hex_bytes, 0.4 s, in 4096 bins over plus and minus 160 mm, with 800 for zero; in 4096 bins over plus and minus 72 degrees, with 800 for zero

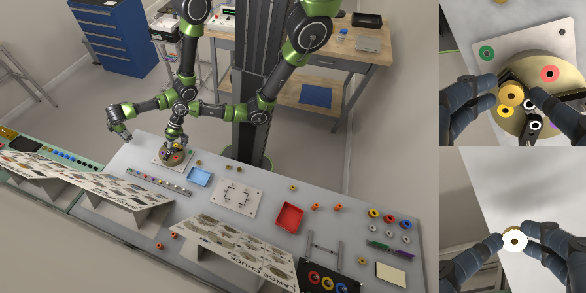R -561 893 707, 0 100 0, 85 0 -52, 17, tips 0 -17 145, 12 16 147, -12 17 146. L -247 866 623, 0 100 1, -67 1 -74, 31, tips 0 25 145, 12 -24 146, -12 -24 147. Base. Camera 1808, -4 81 58, 100 4 0

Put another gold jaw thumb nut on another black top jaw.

97179B7FF7FE7F483AFC98008008008008008008008008008087FA7FE7FC7FA61EC05800800800800800800800800800800800800
